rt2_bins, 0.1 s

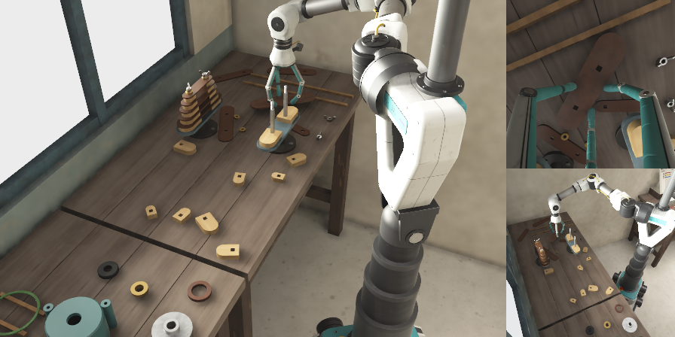R 129 -741 46, 0 0 -100, -6 100 0, 61, tips 0 -40 199, 30 19 198, -29 19 198. Base. Camera 481 841 1051, -12 -77 -63, -98 17 -3

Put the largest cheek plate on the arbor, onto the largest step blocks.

0 127 127 128 128 128 130 188 128 128 128 128 128 128 128 128 128 128 128 128
